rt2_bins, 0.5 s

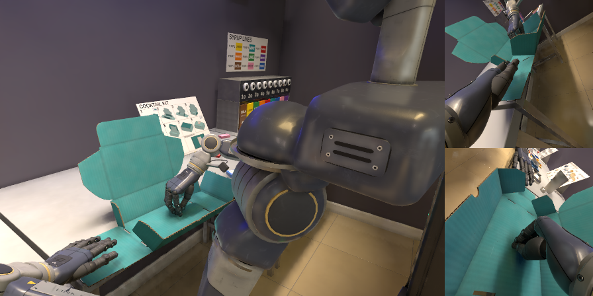R 532 50 896, 1 11 -99, 5 99 11, 0, tips 13 50 121, 21 46 124, 4 49 124, -13 51 122, -28 53 109. L 429 361 880, 20 -29 -94, -52 78 -35, 28, tips 55 -104 74, 27 -144 96, 4 -150 106, -18 -145 97, -40 -123 85. Base. Camera -110 499 1368, 68 -66 -31, -69 -72 4

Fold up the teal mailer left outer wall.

0 128 128 128 128 128 128 255 128 128 128 128 128 128 128 128 128 128 128 128 128 128 128 79 116 120 121 122 193 180 128 128 128 128 128 128 128 128 128 128 128 128 128 128 128 128 128 128
